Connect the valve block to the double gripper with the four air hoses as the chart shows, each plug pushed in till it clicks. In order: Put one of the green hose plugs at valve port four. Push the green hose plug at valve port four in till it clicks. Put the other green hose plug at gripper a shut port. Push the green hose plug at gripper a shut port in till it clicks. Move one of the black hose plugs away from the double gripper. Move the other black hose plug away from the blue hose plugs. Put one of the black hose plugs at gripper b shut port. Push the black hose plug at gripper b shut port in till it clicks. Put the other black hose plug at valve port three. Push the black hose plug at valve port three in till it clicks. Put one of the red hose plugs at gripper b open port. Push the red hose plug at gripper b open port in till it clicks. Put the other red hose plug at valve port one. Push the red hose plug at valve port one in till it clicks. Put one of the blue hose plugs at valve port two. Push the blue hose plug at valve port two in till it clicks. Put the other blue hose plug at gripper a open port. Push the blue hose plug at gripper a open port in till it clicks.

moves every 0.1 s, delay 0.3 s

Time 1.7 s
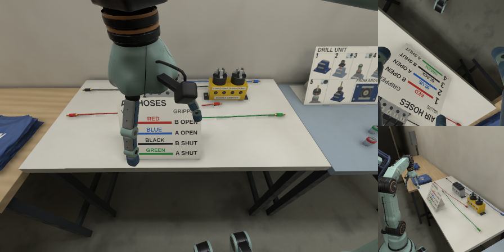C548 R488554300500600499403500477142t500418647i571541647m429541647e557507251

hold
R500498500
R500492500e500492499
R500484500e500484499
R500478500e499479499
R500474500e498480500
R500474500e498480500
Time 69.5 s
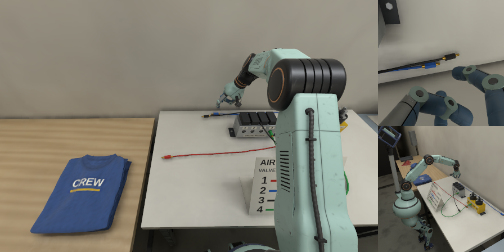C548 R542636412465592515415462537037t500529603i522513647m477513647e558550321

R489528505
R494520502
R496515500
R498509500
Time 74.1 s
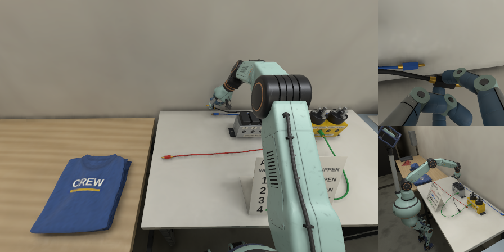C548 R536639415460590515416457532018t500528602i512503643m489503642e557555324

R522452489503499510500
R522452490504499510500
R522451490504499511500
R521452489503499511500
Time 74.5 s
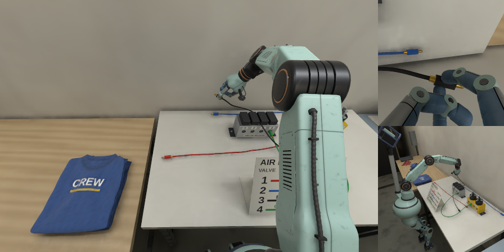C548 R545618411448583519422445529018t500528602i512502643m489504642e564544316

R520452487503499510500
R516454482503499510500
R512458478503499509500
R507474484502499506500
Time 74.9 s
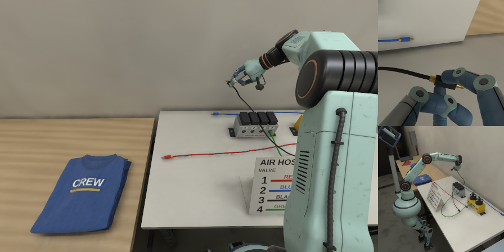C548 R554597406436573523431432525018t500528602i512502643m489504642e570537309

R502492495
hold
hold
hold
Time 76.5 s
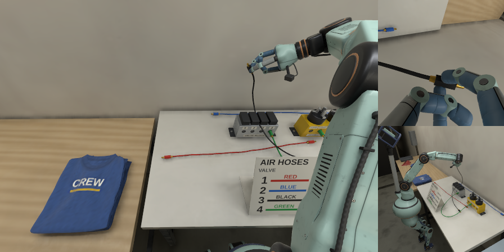C548 R568577397421555527448417518018t500528602i512502643m489504642e579534303

R514478490503500508500
R511477489503500508500
R509476488503500508500
R507477488502500506500
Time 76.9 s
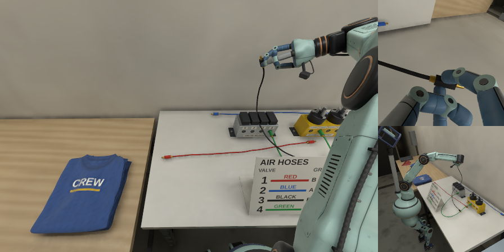C548 R575568393416545529458411515018t500528602i512502643m489504642e584534301

R507477488
R505480490
R504483492
R503489495
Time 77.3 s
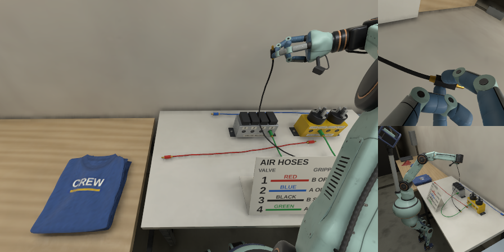C548 R579558388412537531465407512018t500528602i512502643m489504642e585531298

hold
hold
hold
hold
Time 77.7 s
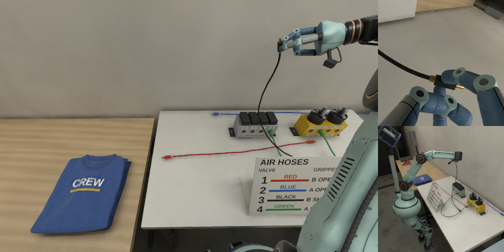C548 R580553386412537531465407512018t500528602i512502643m489504642e585530296

hold
hold
hold
R492502491499500498500
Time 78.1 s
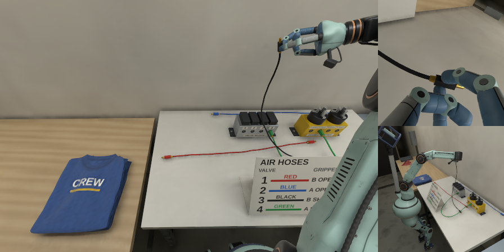C548 R580553386412537531465407512018t500528602i512502643m489504642e585530296

R483505481498500495500
R473508472497501492500
R467512467496502490500
R463517467496501489500
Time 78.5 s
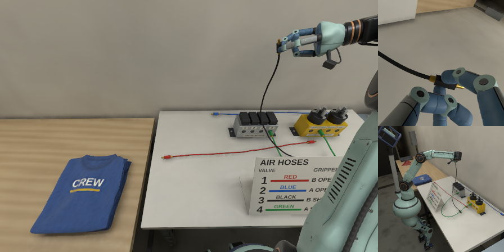C548 R576554382413540530462408513018t500528602i512502643m489504642e581526292

R461521471496501489500
R460525478495501489500
R458529484495501488500
R459532491495501489500
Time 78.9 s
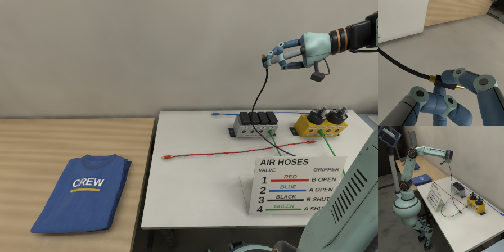C548 R561562369421553530450415519018t500528602i512502643m489504642e567514277

R459534495495502489500
R460536498495502489500
R460537500495502489500
R460536503496501489500
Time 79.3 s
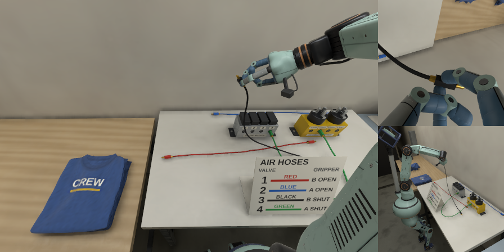C548 R544576364431567528438426526018t500528602i512502643m489504642e558510268

R460537504496501489500
R461538506495502489500
R462538508495502490500
R463538509496502490500
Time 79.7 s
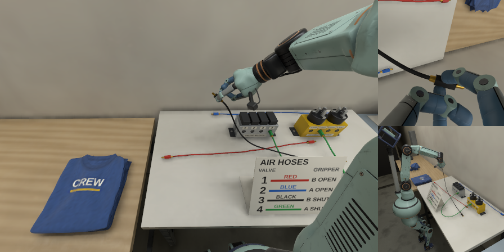C548 R527593364444579524427439531018t500528602i512502643m489504642e554511270

R464540510496502490500
R465540512496502490500
R466540515495502490500
R468540518495502491500
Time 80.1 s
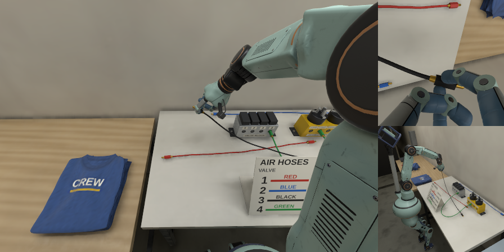C548 R511610368458588520420453538018t500528602i512502643m489504642e548515280

R470541520496502491500
R472543522496502490500
R473543522495502490500
R474544521495502490500
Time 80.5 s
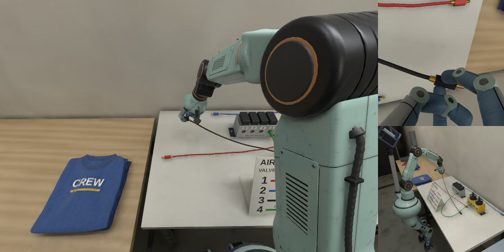C548 R497628375472595513415469543018t500528602i512502643m489504642e538525295

R476544519496502491500
R480541514496501493500
R484535509497501495500
R490526505499501497500
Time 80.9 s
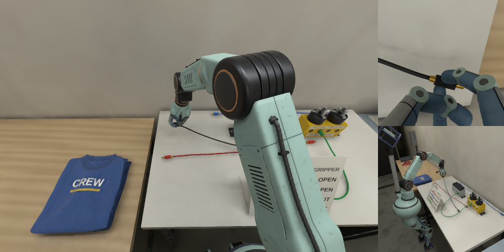C548 R487647384487599506413486547018t500528602i512502643m489504642e526544310

R494519502
R495514501
R497510501
R499505500
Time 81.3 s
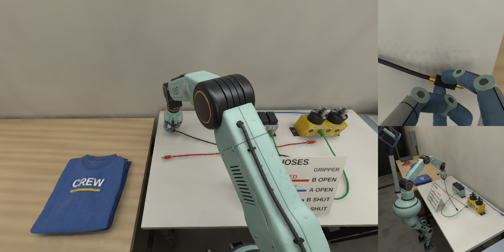C548 R482659386493600503413492549018t500528602i512502643m489504642e520555316

hold
hold
hold
Rt500501501i501502498m498503498
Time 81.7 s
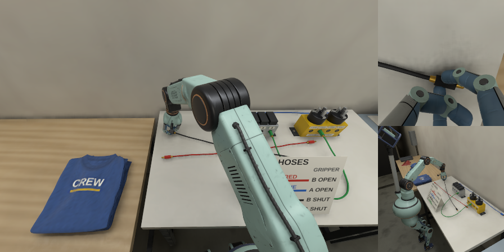C548 R481662386492600504413492548018t500528602i512502643m489504642e520557317

Rt500500499i508505499m492505499
Rt500500498i508505499m492505499
Ri508504498m492504498
Ri510507502m489506502
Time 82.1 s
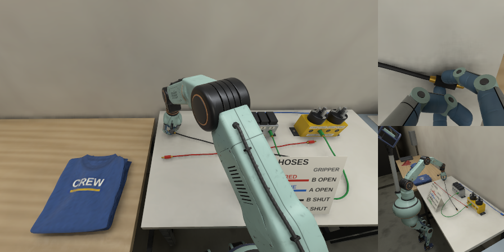C548 R481662386492600504413491548022t500528602i514504642m487506641e520557317

Rt500500501i505506504m494505504
Ri501504504m498502504
Ri499502503m501501503
Rt500500502m501500503
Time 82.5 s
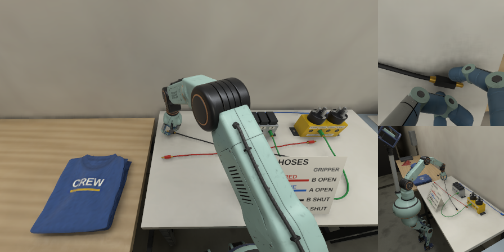C548 R481662386492600504413491548038t500528600i525511643m476512642e520557317

hold
Rm501500501
Ri499500501
R500498500
R502491500
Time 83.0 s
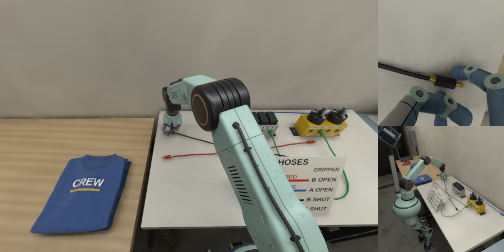C548 R481662386492600504413491548038t500528603i524513646m476513647e520557317

R506481499
R510470497500504500500
R513464496500510501500
R516460496501514501500
R521460495501517501500
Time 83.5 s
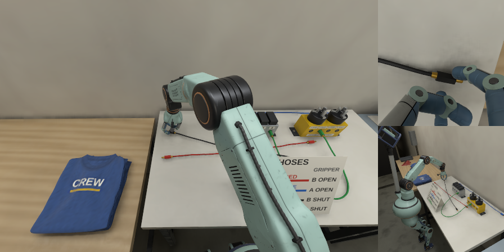C548 R483657386492600504413491549038t500528603i523513647m477513647e522552315

R527463493501519501500
R532469491501519501500
R537476490501518501500
R541483489501518501500
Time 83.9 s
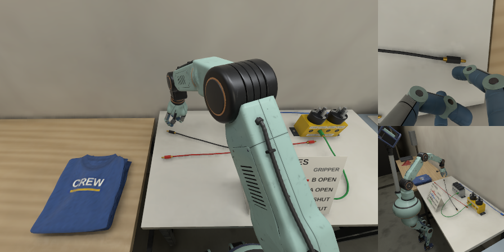C548 R491640384492599508427489567038t500528603i523513647m477513647e529538307

R544488489501519501500
R545492489501519501500
R545494488501519500500
R545496488501519500500
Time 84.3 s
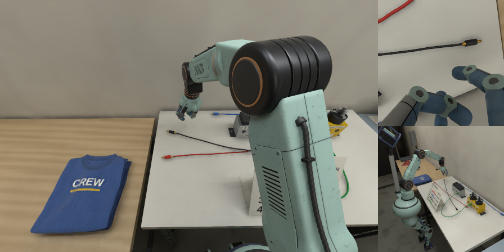C548 R507630380492599512448486584038t500528603i523513647m477513647e538528299

R545497488501518500500
R546497488502519500500
R544497488502519500500
R544498488501518500500
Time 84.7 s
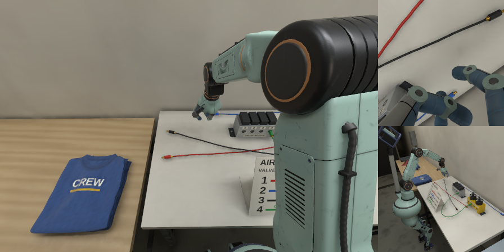C548 R527628375495599516474483595038t500528603i523513647m477513647e546521291

R545498489501518499500
R546498489502519499500
R545499488502519499500
R546499487501519499500
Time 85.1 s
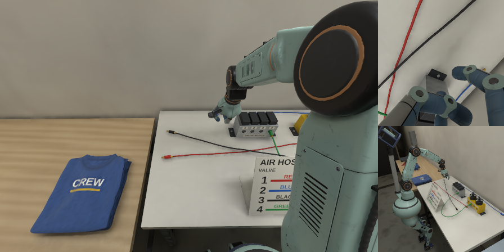C548 R547627370499598519502481598038t500528603i523513647m477513647e551518286

R544500488501518499500
R544500489502519499500
R545500489502519498500
R544500489501518498500
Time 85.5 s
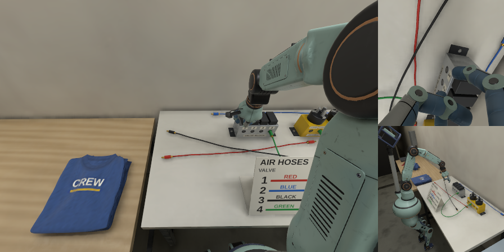C548 R567626365506598521529478593038t500528603i523513647m477513647e556515282

R545501488501518498500
R545502488501519498500
R544502488501519498500
R545502489501519498500
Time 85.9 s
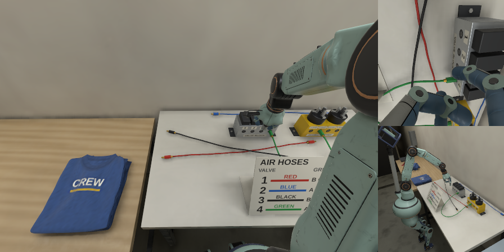C548 R586626361513597521553476581038t500528603i523513647m477513647e560515280

R546502489501519498500
R545502489501519498500
R544503489501519498500
R545504488501519498500
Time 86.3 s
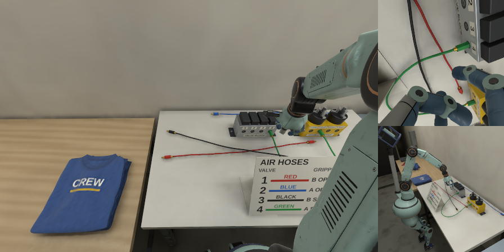C548 R606627356520596518573473562037t500528603i523513647m477513647e565516282

R545507489501519498500
R544509489500518497500
R542515490500518497500
R540520490500519497500
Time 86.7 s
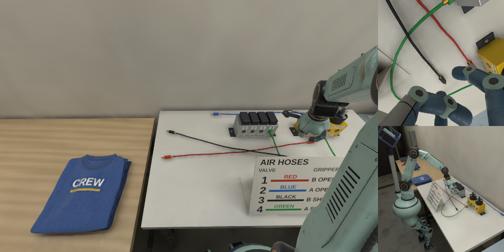C548 R626629351526596513587471539038t500528603i523513647m477513647e572519285

R535528491500519498500
R528534493500518498500
R520535496500513498500
R513531497500507498500
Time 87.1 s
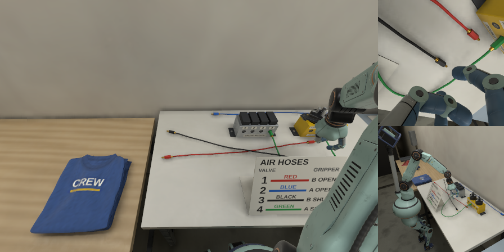C548 R644636346532595504594468513038t500528603i523513647m477513647e582525292

R509524497
R506517498501501499500
R503508499
R501503500500500500500
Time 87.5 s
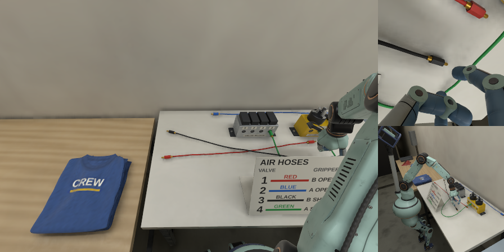C548 R652650344534594498594466498038t500528603i523513647m477513647e589533298

R500500500
hold
R499501500
R494507501
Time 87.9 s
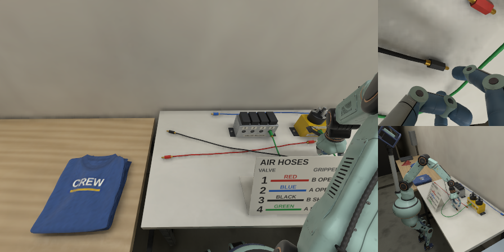C548 R653653344534594499594466497038t500528603i523513647m477513647e590534299

R490514502
R492517502500501500500
R496517501
R499514501
R500510500
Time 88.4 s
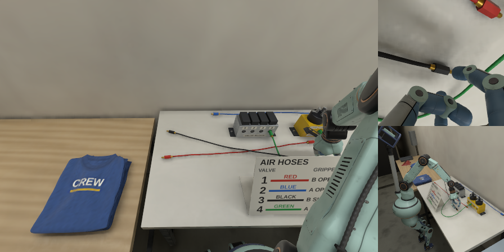C548 R651657344534594499594466497037t500528603i523513647m477513647e590536301

R500505500
hold
hold
Ri491495500m508495500
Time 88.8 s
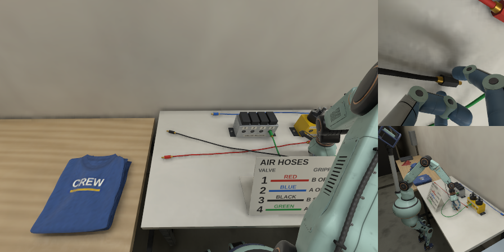C548 R650662345534594498594466496038t500528603i523513647m477513647e591539303

Ri485492494m514492496
Ri483490492m517490492
Ri483491491m517490491
Ri484492489m516491489
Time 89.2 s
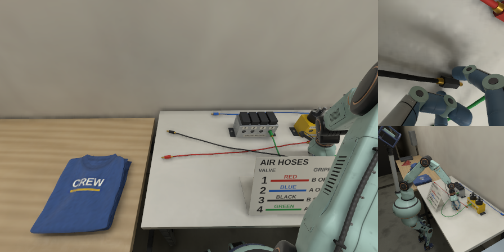C548 R650662345534594499594466496032t500528603i519511647m480511647e591539303

Ri483494489m517494489
Rm517496490
Rt500500499i485497491
Rt500500497
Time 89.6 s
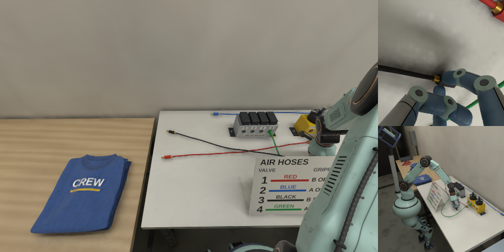C548 R650662345534594499594466496018t500528603i511502642m488503643e591538303

Rt500500498
hold
hold
Rt500500501i504503500m499502498
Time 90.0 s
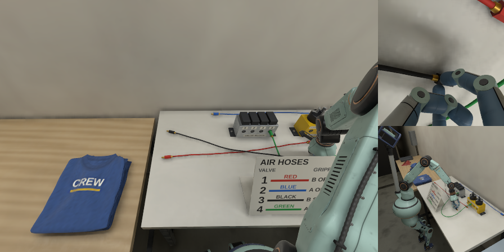C548 R650662345534594499594466496017t500528601i510502641m489503642e591538303

Ri508505499m492505499
Rt500500502m492504499
R500501500i508504498m492504498
Ri511508504m489507503
Rt500500498i507507505m493506505
Ri502504504m498504504
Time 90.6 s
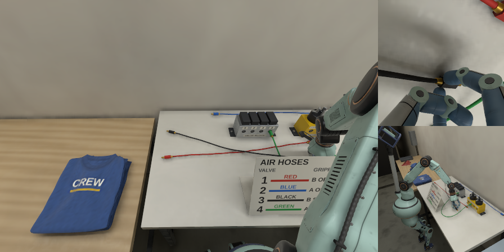C548 R650662345534594499594466496026t500528602i516506640m483506640e591539303

Ri500502504m501502504
hold
hold
Rt500500501m500500501
